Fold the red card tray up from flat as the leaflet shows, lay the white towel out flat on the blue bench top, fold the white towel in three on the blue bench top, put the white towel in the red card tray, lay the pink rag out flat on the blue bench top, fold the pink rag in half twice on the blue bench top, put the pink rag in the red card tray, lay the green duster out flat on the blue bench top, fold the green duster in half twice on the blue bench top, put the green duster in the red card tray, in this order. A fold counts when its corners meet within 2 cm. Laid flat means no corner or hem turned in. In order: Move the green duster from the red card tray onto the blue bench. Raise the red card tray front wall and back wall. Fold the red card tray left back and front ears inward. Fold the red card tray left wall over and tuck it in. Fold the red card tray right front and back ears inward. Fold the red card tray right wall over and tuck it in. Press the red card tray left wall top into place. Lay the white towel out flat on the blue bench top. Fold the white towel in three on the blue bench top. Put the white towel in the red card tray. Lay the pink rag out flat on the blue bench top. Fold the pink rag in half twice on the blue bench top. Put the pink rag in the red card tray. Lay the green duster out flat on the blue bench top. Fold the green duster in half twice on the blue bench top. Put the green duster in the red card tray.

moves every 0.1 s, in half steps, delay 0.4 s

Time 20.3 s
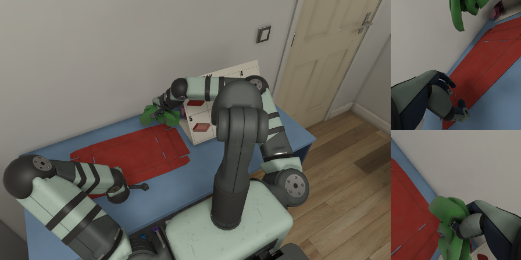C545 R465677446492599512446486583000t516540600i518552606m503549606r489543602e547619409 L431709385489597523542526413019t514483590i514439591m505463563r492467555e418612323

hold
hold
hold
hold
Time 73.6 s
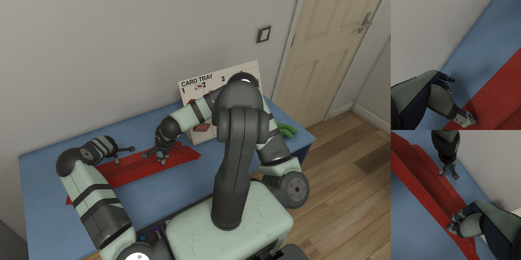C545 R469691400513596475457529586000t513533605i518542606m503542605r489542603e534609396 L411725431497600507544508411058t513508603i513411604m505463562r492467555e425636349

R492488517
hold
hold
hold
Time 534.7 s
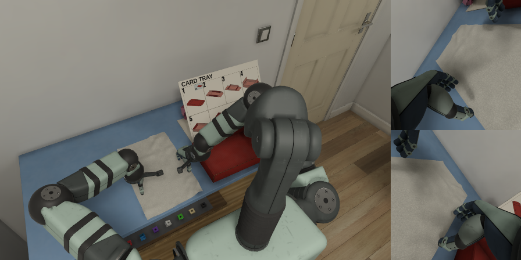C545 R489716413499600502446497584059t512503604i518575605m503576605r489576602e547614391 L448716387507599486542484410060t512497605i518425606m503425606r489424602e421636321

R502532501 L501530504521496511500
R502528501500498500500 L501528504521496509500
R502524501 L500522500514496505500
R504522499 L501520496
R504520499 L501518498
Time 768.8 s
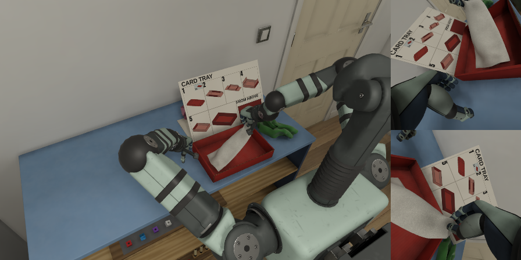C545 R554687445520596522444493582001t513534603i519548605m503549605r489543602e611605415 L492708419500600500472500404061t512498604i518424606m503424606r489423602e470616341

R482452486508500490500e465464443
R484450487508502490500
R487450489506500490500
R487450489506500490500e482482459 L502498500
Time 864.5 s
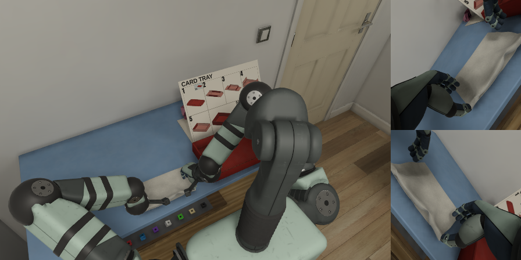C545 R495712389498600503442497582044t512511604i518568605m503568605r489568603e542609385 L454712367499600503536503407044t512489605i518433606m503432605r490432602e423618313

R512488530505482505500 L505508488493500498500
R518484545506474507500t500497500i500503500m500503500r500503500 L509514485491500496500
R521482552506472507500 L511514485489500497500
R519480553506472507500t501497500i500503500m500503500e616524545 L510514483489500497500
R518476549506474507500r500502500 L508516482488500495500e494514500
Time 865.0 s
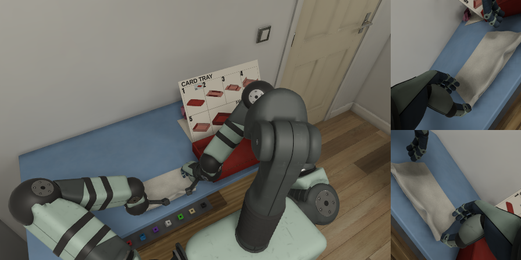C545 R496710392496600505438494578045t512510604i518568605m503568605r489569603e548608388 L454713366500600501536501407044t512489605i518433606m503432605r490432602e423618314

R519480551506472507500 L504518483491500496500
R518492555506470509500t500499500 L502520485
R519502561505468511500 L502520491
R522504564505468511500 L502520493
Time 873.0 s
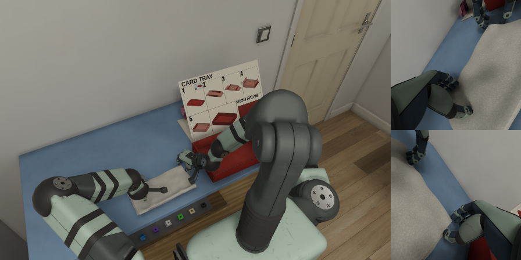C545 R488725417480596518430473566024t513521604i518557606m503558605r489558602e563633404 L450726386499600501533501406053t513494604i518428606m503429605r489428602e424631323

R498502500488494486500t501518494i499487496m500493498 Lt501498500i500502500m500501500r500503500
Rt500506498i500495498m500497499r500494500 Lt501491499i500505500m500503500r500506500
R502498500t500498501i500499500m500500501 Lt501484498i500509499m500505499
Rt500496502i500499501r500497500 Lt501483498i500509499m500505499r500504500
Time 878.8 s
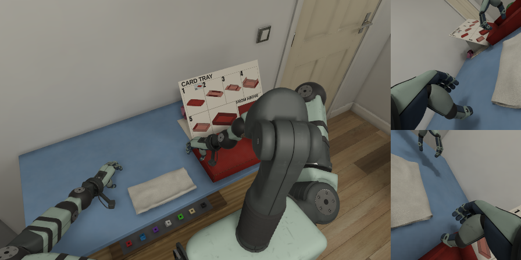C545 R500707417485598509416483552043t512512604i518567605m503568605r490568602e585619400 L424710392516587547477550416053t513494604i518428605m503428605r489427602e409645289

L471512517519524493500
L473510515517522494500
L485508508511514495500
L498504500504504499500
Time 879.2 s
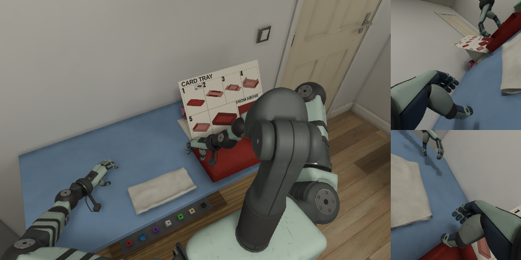C545 R500707417485598509416483552043t512512604i518567605m503568605r490568602e585619400 L418713397530578555465563430053t513494604i518428605m503428605r489427602e410655298

L501496498
hold
L506494499t500499500i500501500r500501500
L520490491493490504500t500498500m500501500
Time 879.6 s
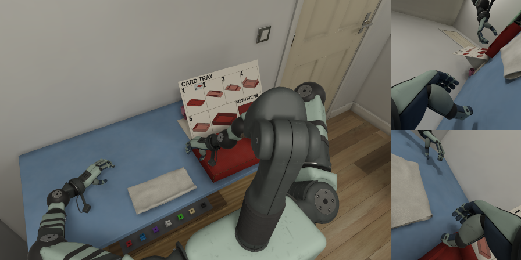C545 R500707418485599509416483552043t512512604i518567605m503568605r490568602e585619400 L414715399539572557460569440053t513494604i518428605m503428605r489427602e414667305

L534486479483478506500i500502500
L541484467479472507500t500496500i500502500r500502500
L545482464478472510500t500490500i500506500m500503500r500503500
L546482468478474510500t500498500i500502500
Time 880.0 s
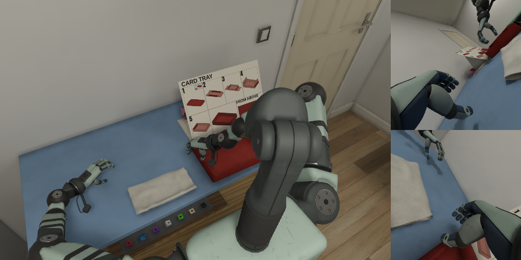C545 R500707417485599509416483552043t512512604i518567605m503568605r490568602e585619400 L416714399536574557461568437052t513493604i518429605m503428605r489428602e412663303

L547482472477474508500t500494500i500504500r500502500
L545484472477474508500t500502500i500499500m500502500
L540486471478474510500r500501500
L536496470479474505500i500499500
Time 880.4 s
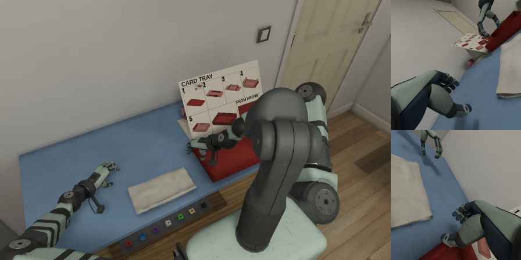C545 R501707417485598509416483552043t512512604i518567605m503568605r490568602e585619400 L424711392520584550472554420042t513487604i518433605m503431605r490430602e409645291

L530508472482476501500
L527514475481476499500
L527516477481476499500
L529516476481476499500
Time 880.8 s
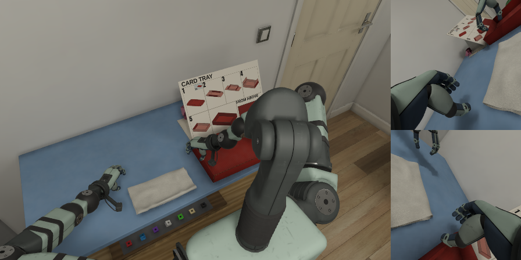C545 R500707417485598509416483552043t512512604i518567605m503568605r490568602e585619400 L432709385506592538487539409043t513488604i518432605m503432605r490432602e410637286

L530516472481476499500
L528514472482476501500
L525514475482476501500
L527516475481476499500
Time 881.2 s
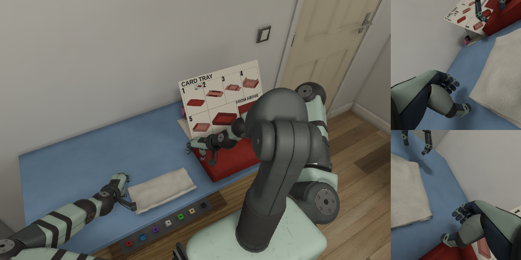C545 R500707417485598509416483552043t512512604i518567605m503568605r490568602e585619400 L438713379501597525505525403043t513489604i518432605m503432605r490432602e411633290

L527518475481476499500
L517518485487484499500
L507520494
L501522496
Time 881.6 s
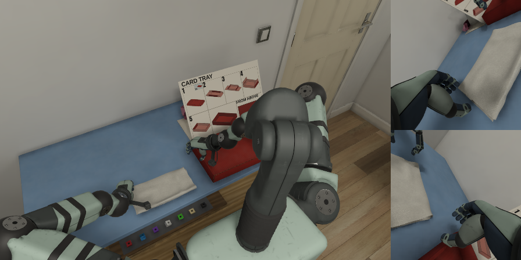C545 R500707417485598509416483552043t512512604i518567605m503568605r490568602e585619400 L443717373499599511523511403043t513489604i518432605m503432605r490432602e415626301

L499522496
L500522498
L502522500
L502512500
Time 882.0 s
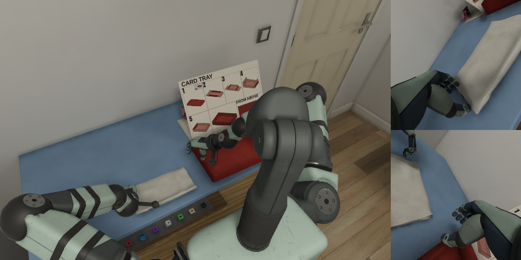C545 R501707418485598509416483552043t512512604i518567605m503568605r490568602e585619400 L445722371498600506530506405043t513489604i518432605m503432605r490432602e418626308

L502504500
R501498498
hold
Lt500502500i500499500m500498500r500499500
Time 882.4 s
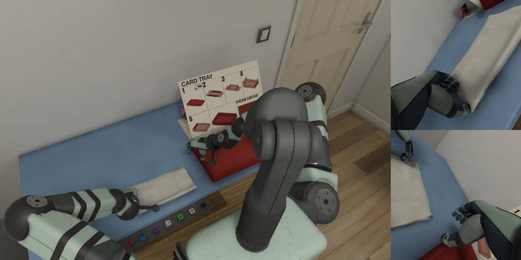C545 R501707417485598509416483552043t512512604i518567605m503568605r490568602e585619400 L445726371498600506530506405044t512489604i518432605m503432605r490432602e417629310

L500500500i500498500
L499500502500498502500
L499500502500496502500t501504500i500497500m500498500r500498500
L498502500500496500500t501502501i500499500m500499500
L498502500500496500500t501504501i500497500m500497500r500497500
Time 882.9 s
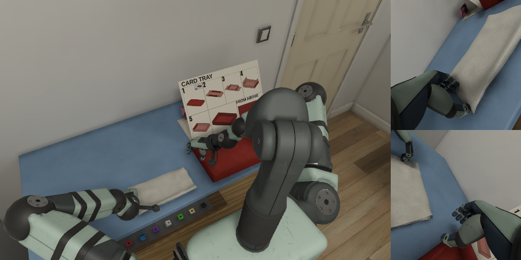C545 R501707417485598509416483552043t512512604i518567605m503568605r490568602e585619400 L445726371498600505530506405045t512489604i518432605m503432605r490431602e417629310

L498500500500496500500t501502501i500499500m500499500r500499500
L498502500t501505500i500496500m500497500r500497500
L498502500502496500500r500497500
Li500498500
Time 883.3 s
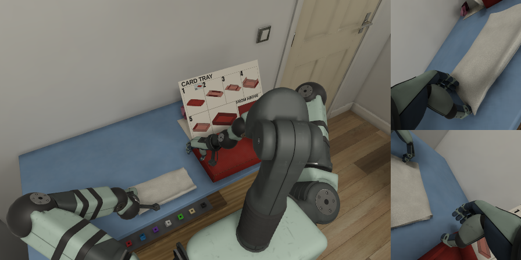C545 R501707417485598509416483552043t512512604i518567605m503568605r490568602e585619400 L445726372498600505532506406050t513492604i518430605m503430605r489430602e418629311

hold
L501502498
Lt500502499
hold
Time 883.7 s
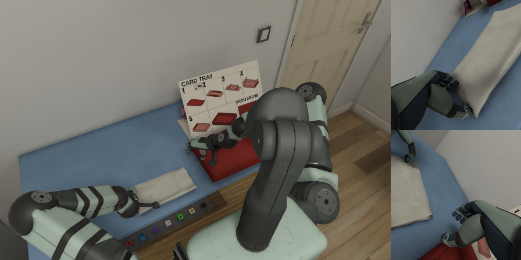C545 R501707417485598509416483552043t512512604i518567605m503568605r490568602e585619400 L444726373498600506535506407056t513496605i518426605m503427605r489426602e418628312

L501492496t500501500
L501482496
L499476496t500499500
L499474494500502500500t500498500
L495468497504510501500e486496460
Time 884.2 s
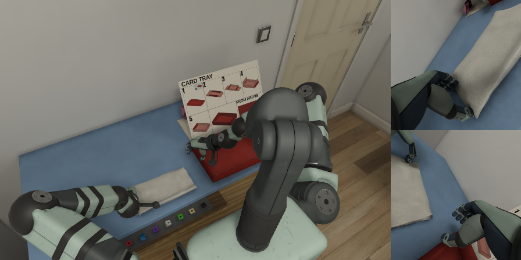C545 R501707417485598509416483552043t512512604i518567605m503568605r490568602e585619400 L444725373498600505535506406058t513497604i518426605m503427605r489426602e418628312

L491466498509520502500
L489462499513524503500
L489462499513526503500m500499500
L489462499513526503500
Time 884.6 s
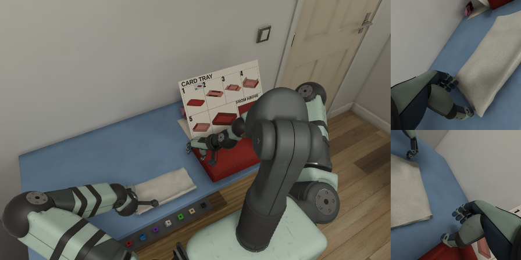C545 R501707417485598509416483552043t512512604i518567605m503568605r490568602e585619400 L443720372498600507532507405057t513496604i518426605m503427605r489426602e417625307

L491466498513524503500
L496478499509516502500
hold
hold
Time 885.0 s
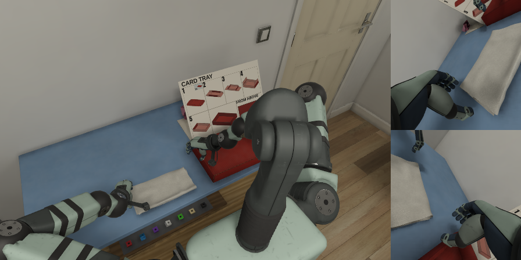C545 R500707417485598509416483552043t512512604i518567605m503568605r490568602e585619400 L441712373498599517513517402057t513496604i518426605m503426605r489426602e412628291

L502498500
hold
Lt499503500i500495499m500498500
Lt500514499i500483496m500489499r500494499
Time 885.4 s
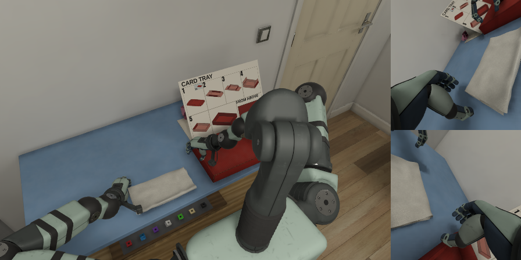C545 R500707417485598509416483552043t512512604i518567605m503568605r490568602e585619400 L440709373498598520506521402057t513496604i518426605m503426605r489426602e412629286

Lt498526493i500471490m500477494r500486498
Lt498529487i500470486m500469488r500475493
Lt498522487i500479488m500477490r500474490
Lt501513490m500486492r500477487
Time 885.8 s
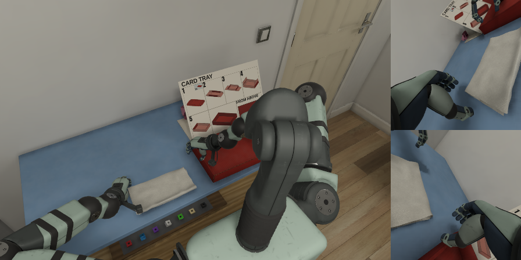C545 R500707417485598509416483552043t512512604i518567605m503568605r490568602e585619400 L440709373498598520506520402065t513499604i518421604m503423605r489425602e412629286

Lm500493495r500486491
Lt502502497
L504500499
L512508507493488498500
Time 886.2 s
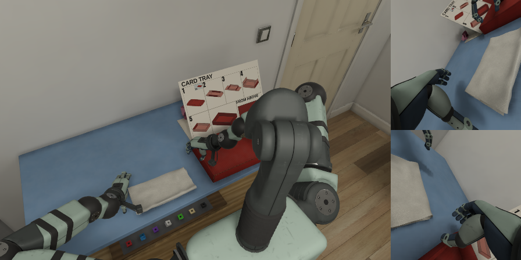C545 R500707417485598509416483552043t512512604i518567605m503568605r490568602e585619400 L440709373498598520506520402080t511529592i518391591m503394594r489396593e412629286

L520518516486474495500
L526522520483468496500
L526524520483466496500
L525524518483466496500
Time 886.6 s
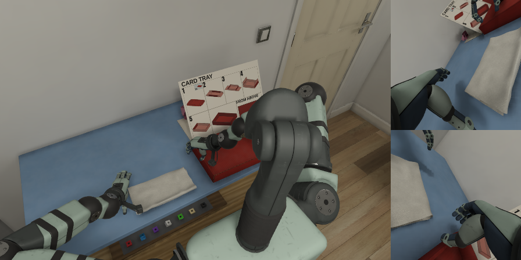C545 R500707417485598509416483552043t512512604i518567605m503568605r490568602e585619400 L441710373499598518510518402080t513531589i518390590m503390591r489389588e412628289

L525524516483468496500
L515522509489478499500
L506522500
L502522500
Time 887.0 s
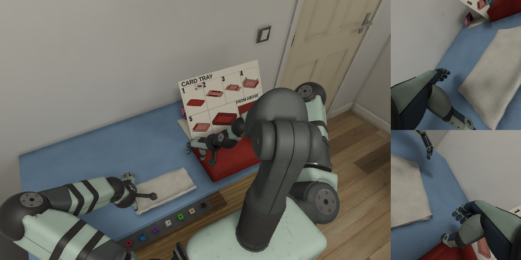C545 R501707418485599509416483552043t512512604i518567605m503568605r490568602e585619400 L446716378499600505534505406080t513531589i518390590m503390591r489389588e422620313

L504522499
L506522499
L506522499e494524510
L504514499
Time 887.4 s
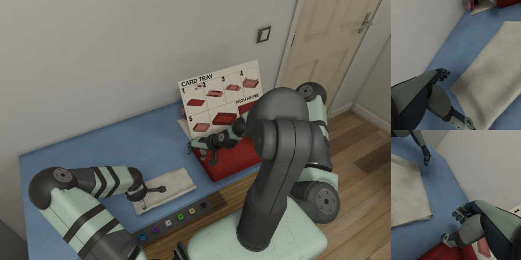C545 R501707417485598509416483552043t512512604i518567605m503568605r490568602e585619400 L448721379500600500543500410080t513531589i518390590m503390591r489389588e427621322

hold
hold
hold
L499504496
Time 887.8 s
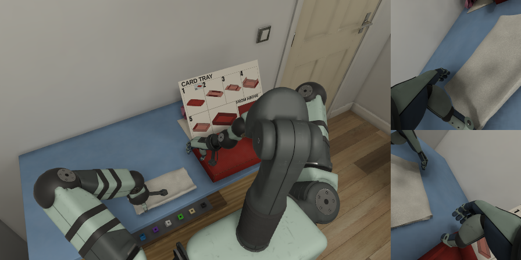C545 R501707418485598509416483552043t512512604i518567605m503568605r490568602e585619400 L449725379500600500543500410080t513531589i518390590m503390591r489389588e427625324

L497512495
L495516495
L497514497t500499502i500502502m501501502r500502501
L497506497t500498502i500502501m500501500r500505504
Lt500491507i500506504m500503502r500506505
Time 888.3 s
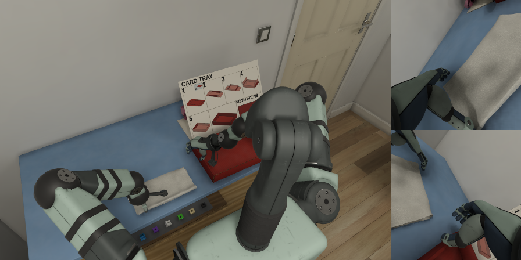C545 R501707417485598509416483552043t512512604i518567605m503568605r490568602e585619400 L449726379500600500543500410080t513531589i518390590m503390591r489389588e426626324

L500496498t500479512i499512507m500507503r500505504
L501494498t501469514i499518508m500510504
Lt501470511i499516507m500510504r500502502
L501496498t502474507i500513504m500508503r500503502
